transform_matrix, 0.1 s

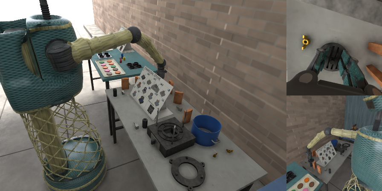R 915 45 33, 0 0 -100, -9 -100 0, 40. Base. Camera 14 -1231 892, 41 73 -54, 88 -47 3
matrix: 0.996 -0.090 -0.005 0.915 -0.090 -0.996 0.002 0.045 -0.005 -0.001 -1.000 0.033; gripper: 0.040
base: 0.000 0.000 0.000

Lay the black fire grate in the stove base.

matrix: 0.996 -0.090 -0.002 0.916 -0.090 -0.996 0.002 0.045 -0.002 -0.002 -1.000 0.031
